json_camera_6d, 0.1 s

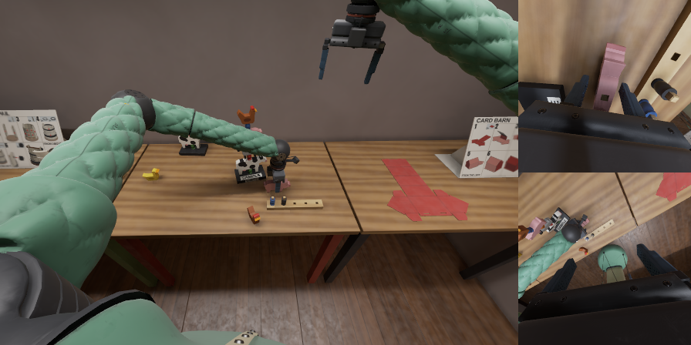R 234 -265 544, 0 71 70, 96 20 -21, 110. L 81 59 935, 1 71 70, 10 70 -71, 56. Base. Camera 741, 0 -71 -70
{"right": {"position": [0.234, -0.265, 0.544], "rotation": [0.295, -0.672, 0.679, 0.955, 0.205, -0.213], "gripper": 0.110}, "left": {"position": [0.081, 0.059, 0.935], "rotation": [0.995, -0.071, 0.064, 0.095, 0.701, -0.707], "gripper": 0.056}, "base": [0.000, 0.000, 0.000]}

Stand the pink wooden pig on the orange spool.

{"right": {"position": [0.234, -0.265, 0.544], "rotation": [0.295, -0.672, 0.679, 0.955, 0.205, -0.213], "gripper": 0.110}, "left": {"position": [0.081, 0.059, 0.935], "rotation": [0.995, -0.071, 0.064, 0.095, 0.701, -0.707], "gripper": 0.016}, "base": [0.000, 0.000, 0.000]}
